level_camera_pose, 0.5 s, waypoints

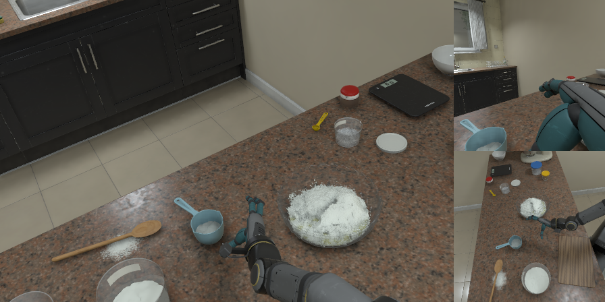R -81 788 690, -62 57 54, 47 -27 84, 81, tips 13 -31 89, 18 110 90, 3 111 91. Camera 1834, -8 63 77, 99 12 0
R480697422438557554547473584081t500500500i500500500m500500500

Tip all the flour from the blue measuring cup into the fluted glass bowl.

R476718433442538572578500563081
